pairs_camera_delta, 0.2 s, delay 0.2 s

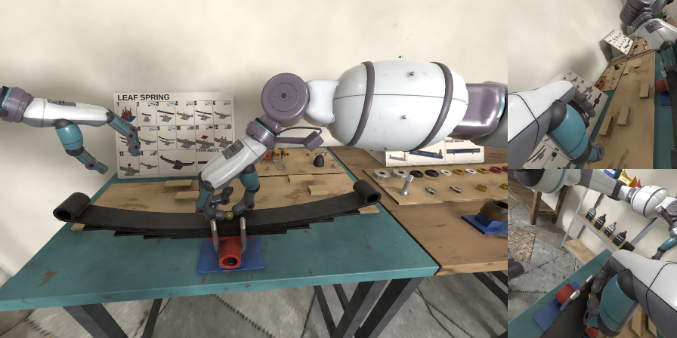R -55 97 410, -6 87 49, -92 14 -36, 4, tips 24 40 133, 27 74 135, 9 54 92. L -335 -29 480, 19 73 66, -69 57 -45, 57, tips 21 -19 153, 30 -97 155, 6 -96 155. Base. Head -4 31. Camera 392, 0 -86 -52

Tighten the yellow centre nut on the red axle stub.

R: position x=+0 y=+1 z=+1 rotation rx=+0.0 ry=+3.0 rz=+1.8 grip=-3 thumb thumb_x=+0 thumb_y=+4 thumb_z=-1 index index_x=+1 index_y=-4 index_z=-2 middle middle_x=+0 middle_y=+0 middle_z=-4 | L: position x=+0 y=+0 z=+0 grip=-1 thumb thumb_x=+0 thumb_y=+0 thumb_z=+0 index index_x=+0 index_y=+0 index_z=+0 middle middle_x=+0 middle_y=+0 middle_z=+0 | base forward=+0 left=+0 turn_left=+0.0
